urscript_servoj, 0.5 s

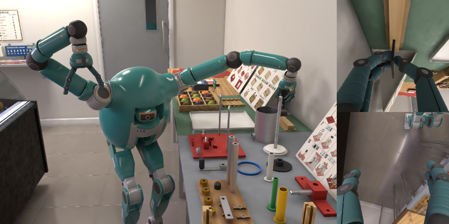R joints 70 135 1 109 144 -113 -55, 288 -350 307, 0 0 -100, 0 100 0, 126, tips 0 -75 146, 12 74 147, -12 74 147. L joints -27 137 16 41 -55 97 -148, 425 676 121, -36 23 -90, -49 -87 -3, 0, tips 0 10 146, 12 -8 147, -12 -7 147. Torso joints 334. Base. Camera 1534 -638 629, -83 45 -33, 48 87 -2
servoj([1.2171, 2.3546, 0.0171, 1.8978, 2.5069, -1.9661, -0.9627]) # right
rq_move(0) # right
set_thumb([0.000, -0.075, 0.146]) # right
set_index([0.012, 0.074, 0.147]) # right
set_middle([-0.012, 0.074, 0.147]) # right
servoj([-0.4653, 2.3950, 0.2862, 0.7098, -0.9543, 1.6880, -2.5864]) # left
rq_move(254) # left
set_thumb([0.000, 0.010, 0.146]) # left
set_index([0.012, -0.008, 0.147]) # left
set_middle([-0.012, -0.007, 0.147]) # left
set_torso([0.334])
set_base([0.000, 0.000, 0.0000])

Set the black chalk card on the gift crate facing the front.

servoj([1.2184, 2.3542, 0.0162, 1.8980, 2.5067, -1.9665, -0.9626]) # right
servoj([-0.4446, 2.4112, 0.2804, 0.6554, -0.9574, 1.7405, -2.6228]) # left
rq_move(255) # left
set_thumb([0.000, -0.022, 0.124]) # left
set_index([0.012, 0.017, 0.132]) # left
set_middle([-0.012, 0.019, 0.131]) # left
set_base([0.000, 0.000, 0.0002])
